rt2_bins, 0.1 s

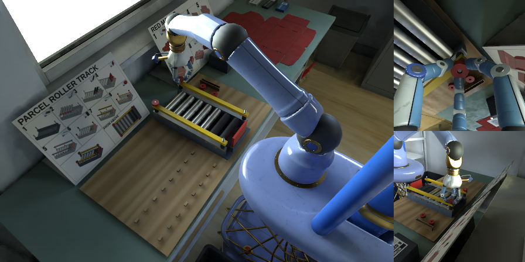R 642 -137 122, -1 0 -100, 29 -96 0, 23, tips 0 -19 146, 17 9 146, -18 10 146. Base. Camera 78 549 900, 35 -50 -79, -82 -57 0

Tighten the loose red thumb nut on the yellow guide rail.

0 128 128 128 128 128 83 240 128 128 128 128 128 128 128 128 128 128 128 128
